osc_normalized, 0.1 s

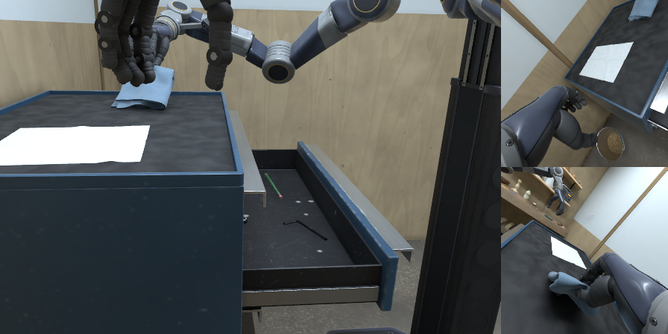R 606 -166 282, 17 50 -85, 28 80 53, 5, tips 15 31 125, 22 51 126, 4 52 126, -12 47 122, -28 49 110. L 500 418 334, 0 0 -100, -88 48 0, 60, tips 15 -9 124, 21 -84 125, 4 -84 125, -13 -85 122, -27 -87 109. Camera 471 818 373, -10 -95 -31, -100 9 2

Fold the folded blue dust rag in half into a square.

[-0.024, -0.071, -0.054, 0.033, -0.018, -0.007, 1.00, 0.000, 0.000, 0.000, 0.000, 0.000, 0.000, 0.000, 0.000, 0.000, 0.000, 0.000, 0.000, 0.000, 0.000, 0.000, 0.000, 0.000, 0.000, 0.000, 0.000, 0.000, -0.25, 0.000, 0.000, 0.000, 0.000, 0.000, 0.000, 0.000, 0.000, 0.000, 0.000, 0.000, 0.000, 0.000, 0.000, 0.000]
